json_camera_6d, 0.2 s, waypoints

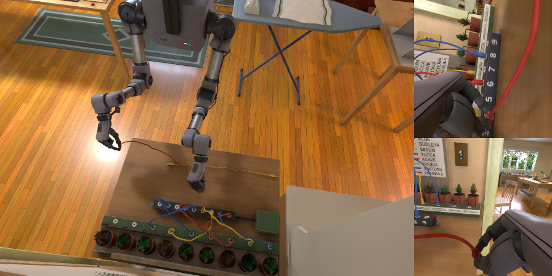R -425 43 1155, 43 68 59, -38 73 -57, 0, tips 15 37 124, 21 57 125, 5 45 63, -12 43 56, -28 40 51. L -28 241 1133, 37 85 38, 68 -52 51, 0, tips 12 -37 124, 21 -55 126, 5 -45 63, -12 -42 56, -28 -39 51. Base. Camera 1158, 3 -48 -87
{"right": {"position": [-0.425, 0.043, 1.155], "rotation": [0.821, -0.017, -0.571, -0.378, 0.733, -0.566], "gripper": 0.000, "thumb": [0.015, 0.037, 0.124], "index": [0.021, 0.057, 0.125], "middle": [0.005, 0.045, 0.063], "ring": [-0.012, 0.043, 0.056], "little": [-0.028, 0.040, 0.051]}, "left": {"position": [-0.028, 0.241, 1.133], "rotation": [-0.636, -0.071, 0.768, 0.679, -0.523, 0.515], "gripper": 0.000, "thumb": [0.012, -0.037, 0.124], "index": [0.021, -0.055, 0.126], "middle": [0.005, -0.045, 0.063], "ring": [-0.012, -0.042, 0.056], "little": [-0.028, -0.039, 0.051]}, "base": [0.000, 0.000, 0.000]}

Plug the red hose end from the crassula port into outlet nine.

{"right": {"position": [-0.453, 0.026, 1.150], "rotation": [0.675, 0.131, -0.726, -0.615, 0.643, -0.456], "gripper": 0.000, "thumb": [0.021, 0.059, 0.115], "index": [0.019, 0.036, 0.115], "middle": [0.005, 0.045, 0.063], "ring": [-0.012, 0.043, 0.056], "little": [-0.027, 0.040, 0.051]}, "left": {"position": [-0.084, 0.193, 1.125], "rotation": [-0.791, -0.327, 0.518, 0.590, -0.632, 0.502], "gripper": 0.000, "thumb": [0.020, -0.059, 0.115], "index": [0.019, -0.033, 0.115], "middle": [0.005, -0.045, 0.063], "ring": [-0.012, -0.042, 0.056], "little": [-0.028, -0.040, 0.051]}, "base": [0.000, 0.001, 0.000]}
